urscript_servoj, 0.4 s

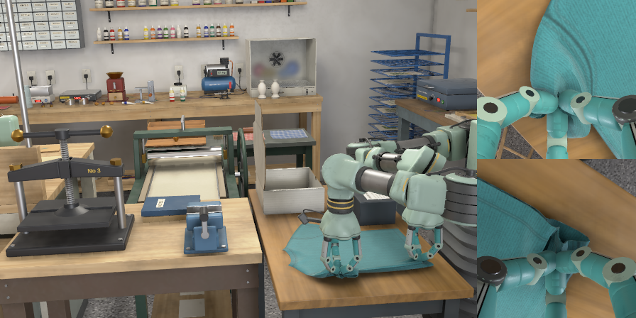R joints 86 -6 -81 105 -135 125 156, 338 118 25, 0 0 -100, 0 100 0, 0, tips 0 -7 143, 5 3 142, -5 2 142. L joints 98 31 -97 86 -117 107 -69, 556 171 33, 0 0 -100, 0 -100 0, 2, tips 0 11 143, 7 -3 142, -7 -3 142. Torso joints 262. Base. Camera 853 1266 622, -6 -96 -27, -100 7 -3
servoj([1.5066, -0.1007, -1.4061, 1.8332, -2.3588, 2.1839, 2.7304]) # right
rq_move(255) # right
set_thumb([0.000, -0.007, 0.143]) # right
set_index([0.005, 0.003, 0.142]) # right
set_middle([-0.005, 0.002, 0.142]) # right
servoj([1.7182, 0.5382, -1.6848, 1.4995, -2.0403, 1.8690, -1.2124]) # left
rq_move(252) # left
set_thumb([0.000, 0.011, 0.143]) # left
set_index([0.007, -0.003, 0.142]) # left
set_middle([-0.007, -0.003, 0.142]) # left
set_torso([0.262])
set_base([0.000, 0.000, 0.0000])

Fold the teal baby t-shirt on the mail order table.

servoj([1.5023, -0.0372, -1.3502, 1.9185, -2.3519, 2.1753, 2.7469]) # right
rq_move(216) # right
set_thumb([0.000, 0.013, 0.130]) # right
set_index([-0.019, -0.011, 0.122]) # right
set_middle([0.019, -0.011, 0.122]) # right
servoj([1.7867, 0.4339, -1.7167, 1.4603, -2.0477, 1.9437, -1.1853]) # left
rq_move(226) # left
set_thumb([0.000, -0.009, 0.130]) # left
set_index([-0.017, 0.009, 0.122]) # left
set_middle([0.018, 0.009, 0.122]) # left
set_base([0.000, 0.000, 0.0002])
